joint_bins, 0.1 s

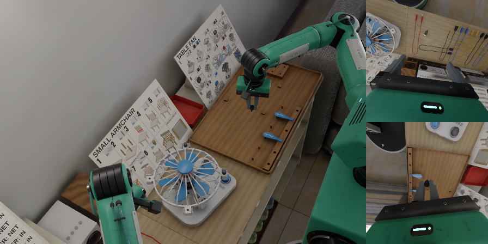R joints 100 64 -88 124 -81 96 -44, 460 -292 271, 1 0 -100, 97 25 1, 13. L joints 107 56 -77 100 105 -115 49, 537 334 429, 0 0 -100, 0 100 0, 110. Torso joints 603. Base. Camera 140 598 1322, 37 -53 -76, -87 -47 -10

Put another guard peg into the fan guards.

128 117 126 129 127 124 136 1 126 129 127 130 127 130 128 255 133 128 128 128
